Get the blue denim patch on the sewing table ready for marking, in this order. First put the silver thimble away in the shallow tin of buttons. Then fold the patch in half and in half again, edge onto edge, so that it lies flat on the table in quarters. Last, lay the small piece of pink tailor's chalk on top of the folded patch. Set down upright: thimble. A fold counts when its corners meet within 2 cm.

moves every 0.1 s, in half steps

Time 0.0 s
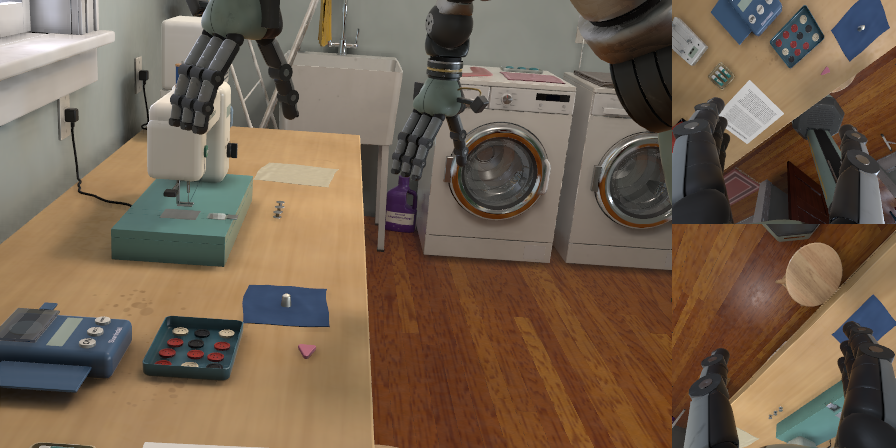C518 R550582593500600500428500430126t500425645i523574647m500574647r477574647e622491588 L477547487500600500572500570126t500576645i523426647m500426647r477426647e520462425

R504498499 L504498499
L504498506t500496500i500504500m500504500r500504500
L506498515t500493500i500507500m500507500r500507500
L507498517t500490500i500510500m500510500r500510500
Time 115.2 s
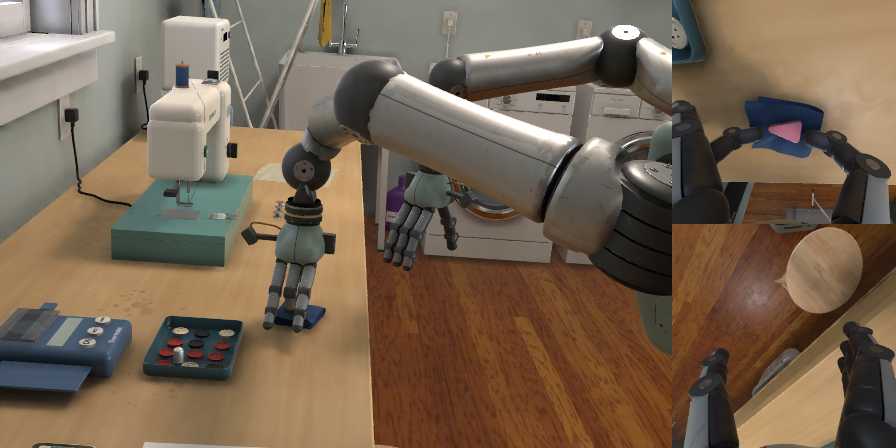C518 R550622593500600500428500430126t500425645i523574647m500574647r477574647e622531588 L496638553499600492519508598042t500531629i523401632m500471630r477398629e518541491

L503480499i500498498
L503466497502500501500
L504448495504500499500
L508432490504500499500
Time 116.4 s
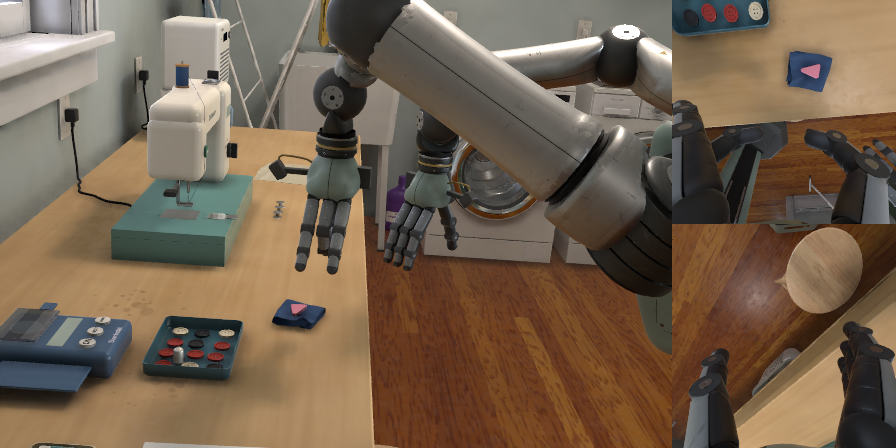C518 R550622593500600500428500430126t500425645i523574647m500574647r477574647e622531588 L507606539500600501519499598042t500531629i523402633m500471630r477398629e514516465

hold
hold
hold
hold
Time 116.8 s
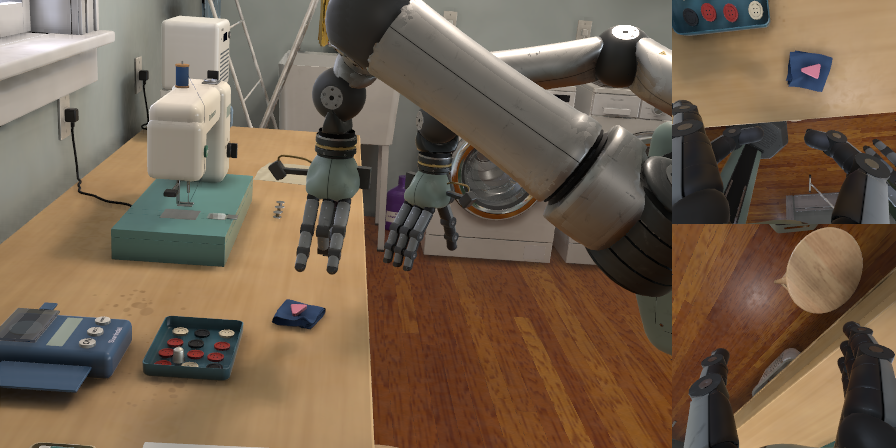C518 R550622593500600500428500430126t500425645i523574647m500574647r477574647e622531588 L507606539500600500518500598042t500531629i523402633m500471630r477398629e514516466

hold
hold
hold
hold
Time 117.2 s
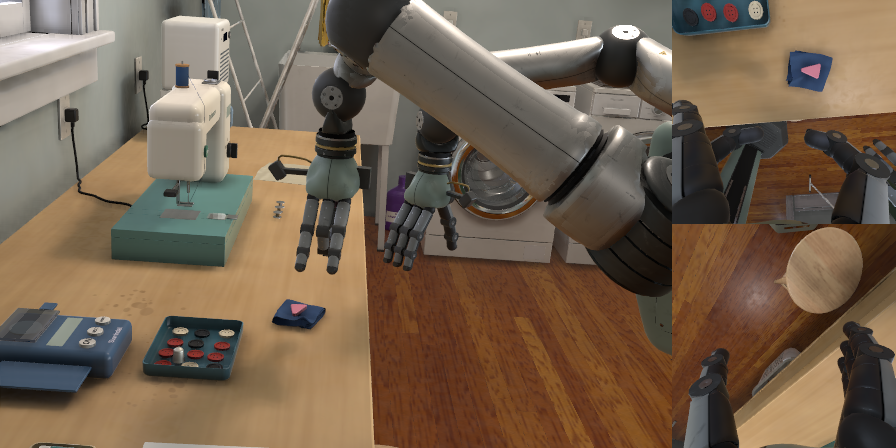C518 R550622593500600500428500430126t500425645i523574647m500574647r477574647e622531588 L507606539500600500518500598042t500531629i523402633m500471630r477398629e514516466

hold
hold
hold
hold
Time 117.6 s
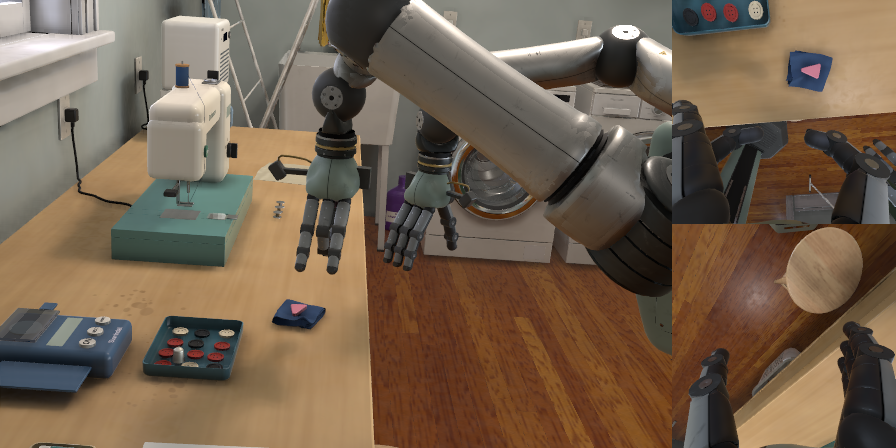C518 R550622593500600500428500430126t500425645i523574647m500574647r477574647e622531588 L507606539500600500518500598042t500531629i523402633m500471630r477398629e514516466

done
